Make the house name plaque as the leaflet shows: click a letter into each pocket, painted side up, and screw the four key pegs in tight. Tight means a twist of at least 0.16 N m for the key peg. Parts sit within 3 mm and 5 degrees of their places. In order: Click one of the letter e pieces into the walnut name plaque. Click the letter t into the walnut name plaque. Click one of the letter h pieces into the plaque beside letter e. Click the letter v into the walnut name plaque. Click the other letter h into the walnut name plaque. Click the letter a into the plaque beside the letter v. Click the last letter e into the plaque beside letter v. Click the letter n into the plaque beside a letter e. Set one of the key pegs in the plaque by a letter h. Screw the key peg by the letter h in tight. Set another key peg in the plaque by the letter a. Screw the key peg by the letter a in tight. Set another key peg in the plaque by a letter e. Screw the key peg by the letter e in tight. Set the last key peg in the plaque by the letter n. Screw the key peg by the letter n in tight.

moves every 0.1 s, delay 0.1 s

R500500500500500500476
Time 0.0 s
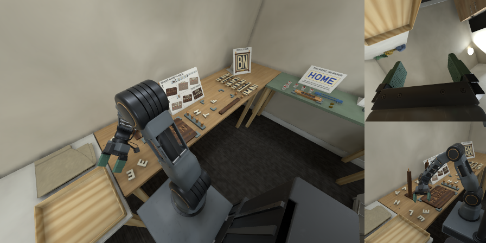C548 R420630300476538411589472465094e475549308 E454548

R497502501502500499500
R493504503505501497500
R485510505512502494500
R476517508519503490500
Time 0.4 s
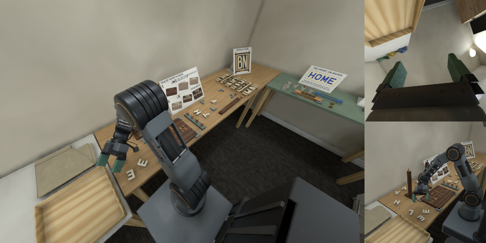C548 R416633301477547415587471461084e474549307 E454548

R470524512525504487500
R467531515530506485500
R471536516533508485500
R477541517533508486500
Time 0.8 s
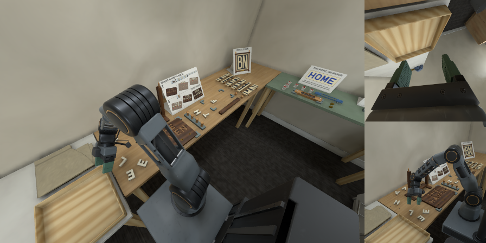C548 R403645307485581443578474442070e468551304 E454548

R490545517534509487500
R505546515534509488500
R520543511530510490500
R532539507522510493500
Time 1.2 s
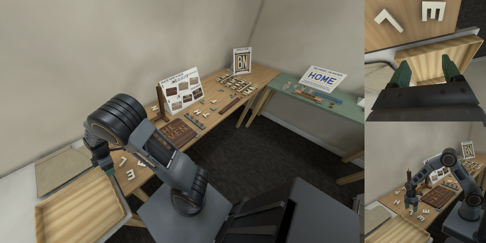C548 R404664313497599488565493424070e461554299 E454548

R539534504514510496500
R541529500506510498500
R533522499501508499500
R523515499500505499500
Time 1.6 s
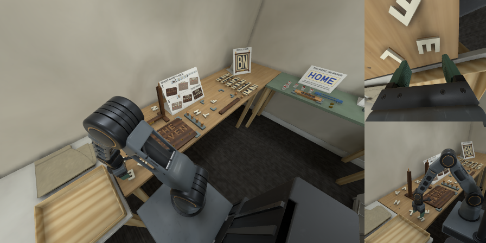C548 R419677314499600500554500416070e460555299 E454548

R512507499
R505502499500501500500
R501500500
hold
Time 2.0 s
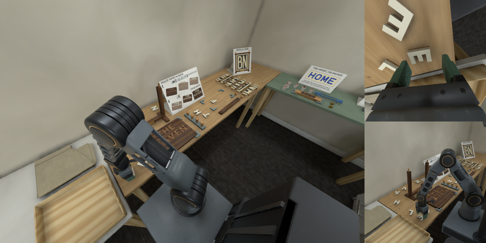C548 R422679314500600500552500414070e460555300 E454548

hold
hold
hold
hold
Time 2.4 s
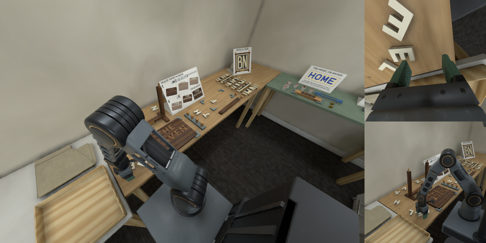C548 R422679314500600500552500414070e460555300 E454548

R500496501500497500500
R502492503500492500500
R508490511500484500500
R514490520500477500500
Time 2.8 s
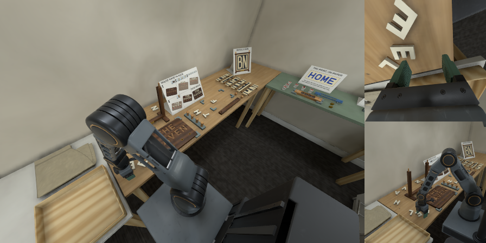C548 R424676316500600500562500422070e463553300 E454548

R519495528500471500500
R522501532500467500500
R521508530500469500500
R517512523501474500500
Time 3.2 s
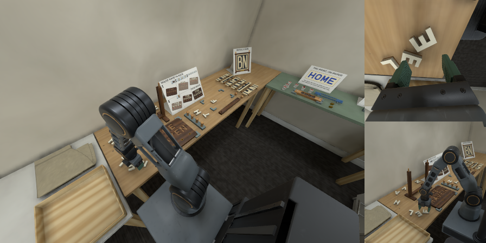C548 R432676328500600499590500456070e467552307 E454548

R510513514501481500500
R504511506500488499500
hold
R500502500500498500500
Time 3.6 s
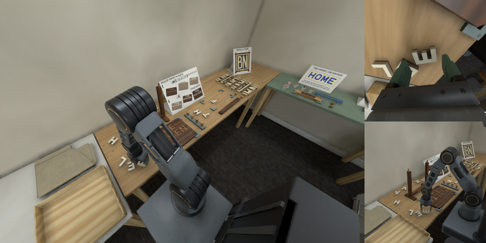C548 R435681332500600500597500475070e466555311 E454548

hold
hold
R500505500
R500511500
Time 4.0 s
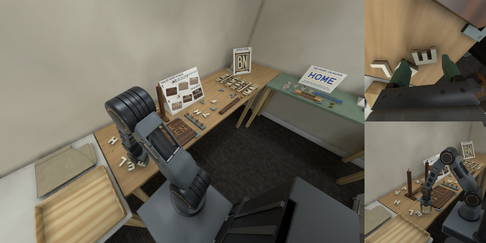C548 R435682332500600500597500476070e465556311 E454548

R500513500
R500511500
R500509500
R500508500
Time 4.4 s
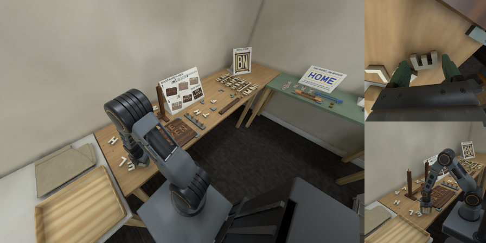C548 R435686332500600500597500475070e463558313 E454548

R499507500
R500505500
hold
hold
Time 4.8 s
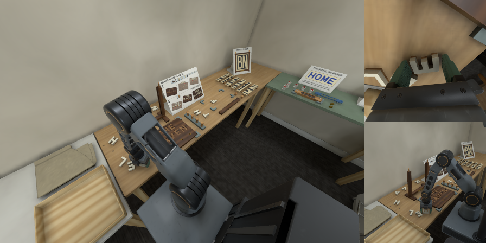C548 R435689332500600500597500475070e461560314 E454548

R500500500501500500460
R500500500501500500460
R500500500500500500460
hold
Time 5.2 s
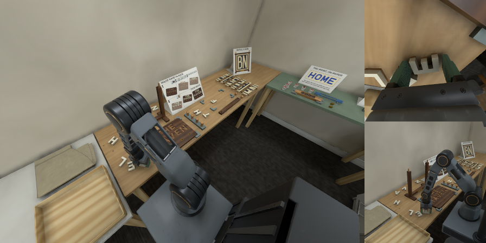C548 R435689332500600500597500475070e461560314 E454548

hold
R500500500500500500460
R500500500500500500490
R500500500500500500490
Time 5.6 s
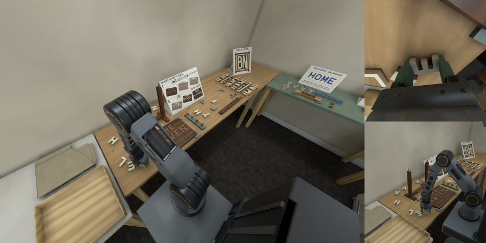C548 R435689332500600500597500475055e461560314 E454548

R500500500500500500490
R500496500
R500491500
R500485500
R500484500
R500489500
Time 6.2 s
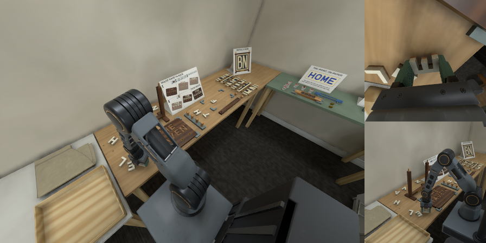C548 R435684332500600500597500475055e464557312 E454548

R500496500
hold
hold
R499495501501500502500
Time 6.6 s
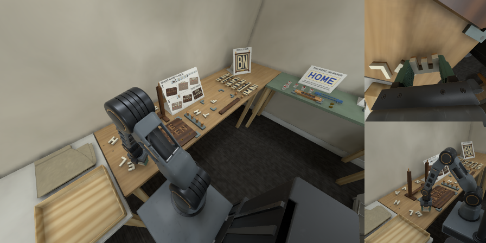C548 R435682332500600500597500475055e465556311 E454548

R498488503503500504500
R494479509506501508500
R489471517508502511500
R482465527511502514500
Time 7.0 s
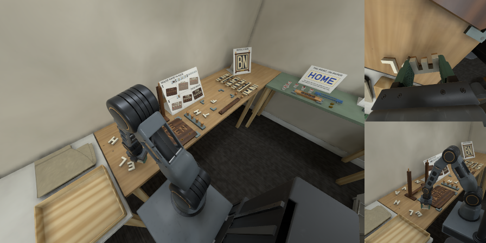C548 R432674336489599508596513475055e471551308 E454548

R476463535514502517500
R475465539514503517500
R477469537514503516500
R480474532512502513500
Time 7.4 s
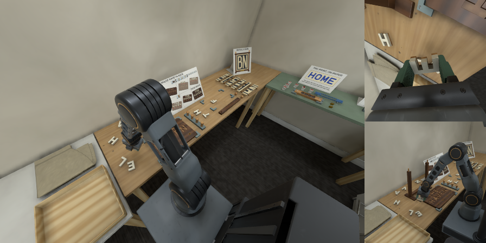C548 R422659351467590528589540476055e478546305 E454548

R484480526509501510500
R489487518506501507500
R494492511504501505500
R498496505
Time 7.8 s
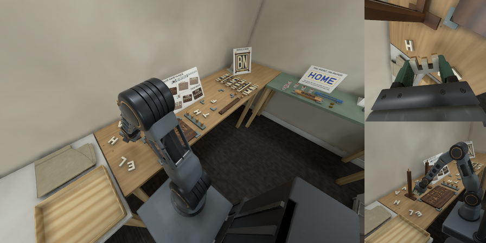C548 R417653359457582537583552480055e479546306 E454548

hold
hold
hold
B499500496
B496500486
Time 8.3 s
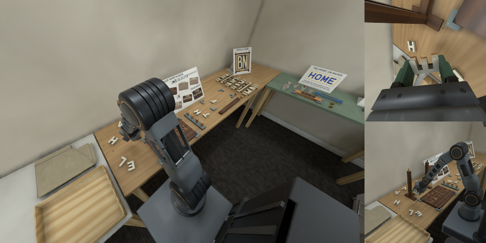C548 R417652360457582538583553480055e479546306 E454548

B492500470
R501499500 B487501454
B484501441
R501500500 B482501433
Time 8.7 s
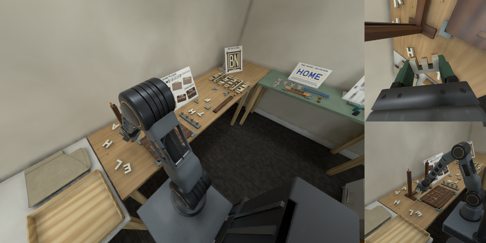C548 R417652360457582538583553480055e481546306 E454548

B480501430
R500500501 B480501428
B481501431
B482501437
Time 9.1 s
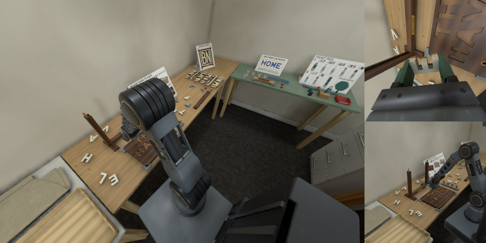C548 R417652360457582538583553480055e480546306 E454548

B485501447
B489501460
B493500476
R499500499
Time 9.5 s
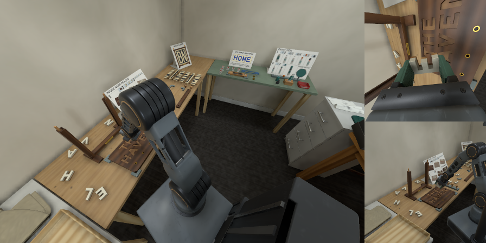C548 R417652360457582538583553480055e479546306 E454548

hold
hold
hold
hold
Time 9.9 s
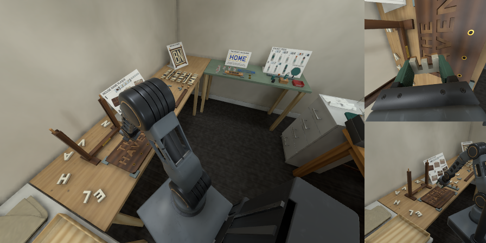C548 R417652360457582538583553480055e479546306 E454548

R502497504500500499500
R505492510500501497500
R508484518498502496500
R510476526497502494500
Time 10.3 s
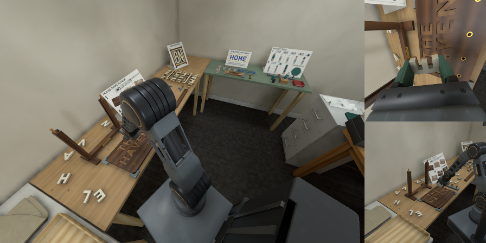C548 R418650362460583538584550479055e481545306 E454548

R509467533496502492500
R507461538495502491500
R503457540494502492500
R497461539494502493500
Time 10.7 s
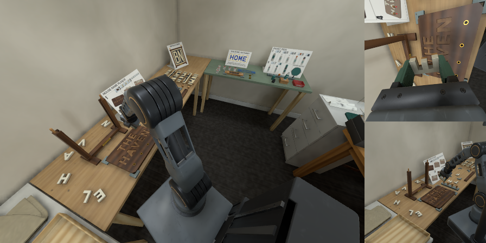C548 R421635377470590533588539473055e484545308 E454548

R484480535493502493500
R474504529492502493500
R472531515491502494500
R477548501492502495500
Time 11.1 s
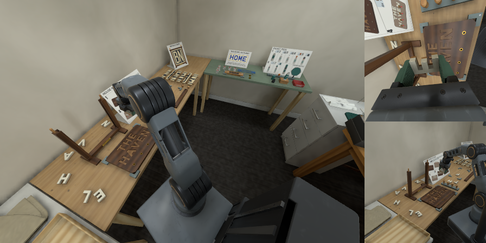C548 R414630390481596523591526467055e474555320 E454548

R483556492492501495500
R486559489492500494500
R489560489492500494500
R491559489493500494500
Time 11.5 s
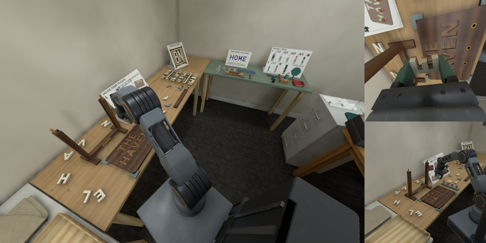C548 R408651388489599512592515463055e465565326 E454548

R493554490494500494500
R496548491494500495500
R498535494496500496500
R499521497497500498500
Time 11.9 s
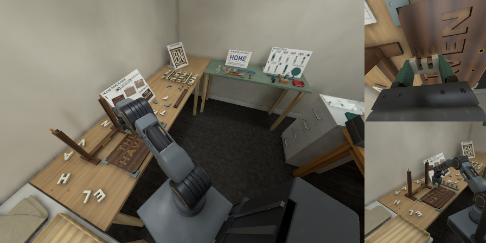C548 R404676384499600501593502462055e456583333 E454548

R499509499
R500503500500500500500
hold
hold
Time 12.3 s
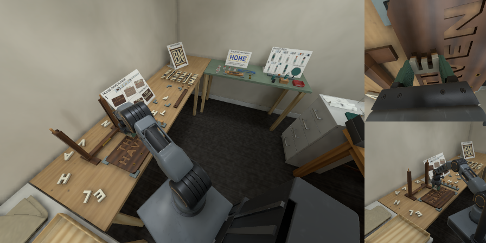C548 R404680383500600500593500462055e455585333 E454548

R500500501
R501501501
R501504501
R500507500
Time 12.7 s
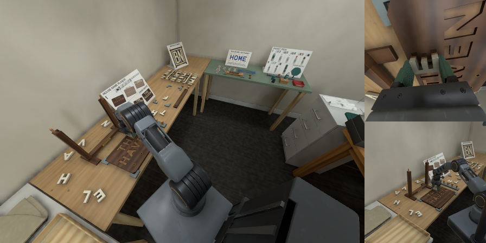C548 R404680384500600500593500462055e455585334 E454548

R500507500
R500506500
R500505500
R500505500
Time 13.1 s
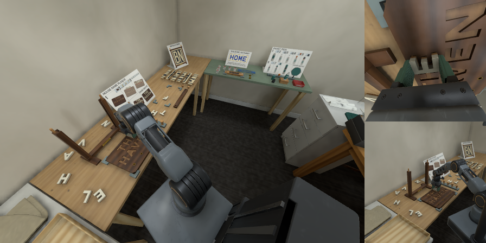C548 R404683384500600500593500462055e454587334 E454548

R500506500
R500506500
R500505500
hold
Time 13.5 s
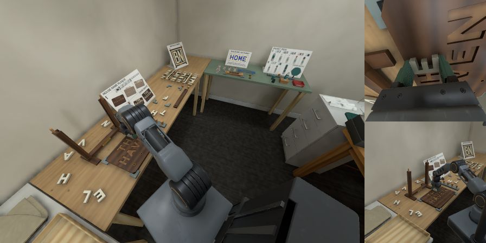C548 R404685384500600500593500462055e454588334 E454548

R500502499
R501500499
hold
hold
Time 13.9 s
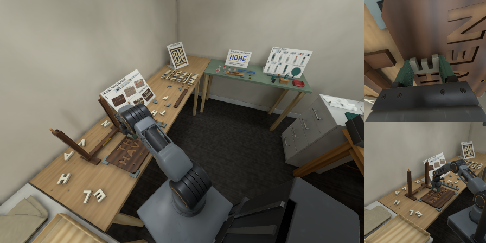C548 R404685384500600500593500462055e454588334 E454548

R500502499
R500503499
R500505499
R501506499
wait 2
R501503499
R500500499
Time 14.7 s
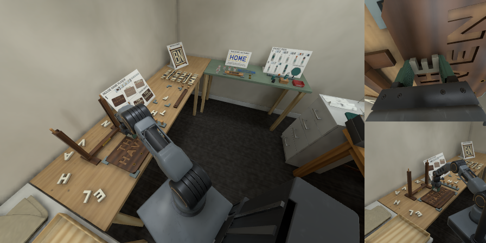C548 R404685384500600500593500462055e454588334 E454548

R500499499
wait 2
R500500499
R500501500499500500514
R500502500499500500508
hold
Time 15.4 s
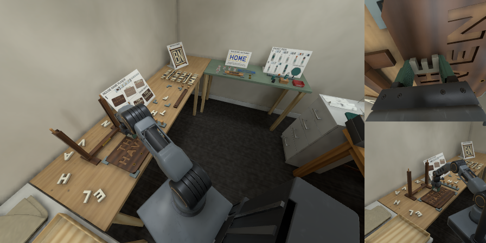C548 R404685384500600500593500462055e454588334 E454548

hold
R500500500
hold
R500498500
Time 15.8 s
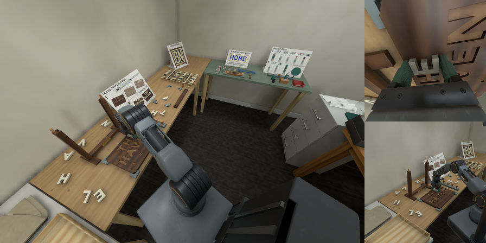C548 R404685384500600500593500462063e454589335 E454548

R500493500
R501487500501499501500
R503480500504494503500
R506474501507488505507
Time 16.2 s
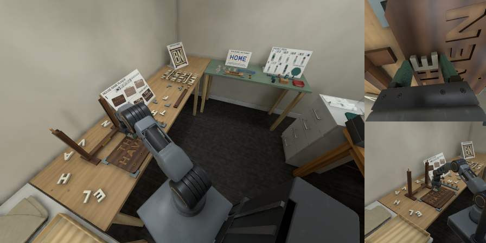C548 R404682384499600501593502464063e455586334 E454548

R515468501512481508500
R524465501516475509500
R532464501519473508500
R535467501522473506500
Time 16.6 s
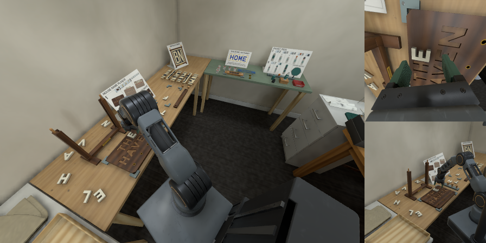C548 R412668384484597518598517496070e463569328 E454548

R536471501523475503500
R534474500522477501500
R527480500518483499500
R519486501513489499500
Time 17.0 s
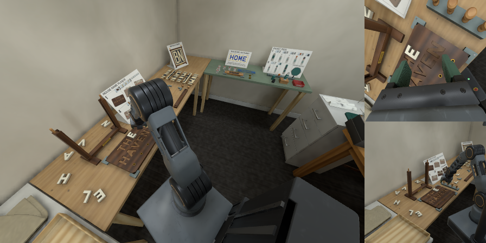C548 R428655384469585542591515538070e479551317 E454548

R511492501508493499500
R508495501505496499500
hold
hold
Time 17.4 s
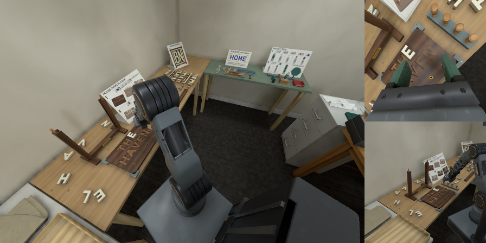C548 R431652384466582547588510546070e482549315 E454548

hold
hold
B501500499
B506500496
B517500490
